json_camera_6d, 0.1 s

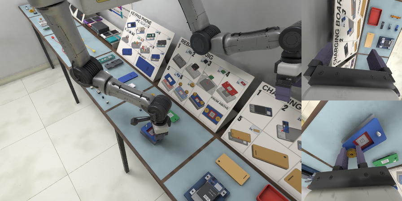R 32 145 820, -1 69 72, -24 -71 67, 24. L 455 -35 608, 23 85 47, -79 45 -42, 94. Base. Camera 747, 0 -69 -73
{"right": {"position": [0.032, 0.145, 0.820], "rotation": [-0.970, 0.168, -0.175, -0.242, -0.705, 0.666], "gripper": 0.024}, "left": {"position": [0.455, -0.035, 0.608], "rotation": [0.572, 0.273, -0.774, -0.787, 0.450, -0.423], "gripper": 0.094}, "base": [0.000, 0.000, 0.000]}

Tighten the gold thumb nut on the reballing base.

{"right": {"position": [0.032, 0.145, 0.821], "rotation": [-0.970, 0.168, -0.175, -0.242, -0.704, 0.668], "gripper": 0.022}, "left": {"position": [0.455, -0.035, 0.608], "rotation": [0.572, 0.273, -0.774, -0.787, 0.450, -0.423], "gripper": 0.094}, "base": [0.000, 0.000, 0.000]}
